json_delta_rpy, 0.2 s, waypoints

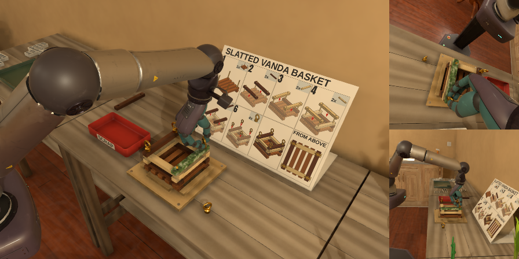R 595 -80 114, 46 -1 -89, -88 15 -45, 5, tips 16 38 124, 24 57 126, 6 59 125, -10 43 56, -22 42 51. Base. Camera 189 -617 672, 46 65 -61, 81 -58 -1

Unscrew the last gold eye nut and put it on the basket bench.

{"arm": {"position": {"x": 1.6, "y": 0.1, "z": -0.7}, "rotation": {"roll": -0.4, "pitch": -0.5, "yaw": -0.5}, "grip": 0.00, "thumb": {"thumb_x": -2.1, "thumb_y": 13.1, "thumb_z": -5.0}, "index": {"index_x": -2.3, "index_y": -8.8, "index_z": -3.3}, "middle": {"middle_x": 0.5, "middle_y": -6.7, "middle_z": -3.2}, "ring": {"ring_x": -0.3, "ring_y": -0.3, "ring_z": -0.3}, "little": {"little_x": 0.6, "little_y": -0.5, "little_z": 0.9}}, "base": {"forward": 0.3, "left": 0.0, "turn_left": 0.0}}
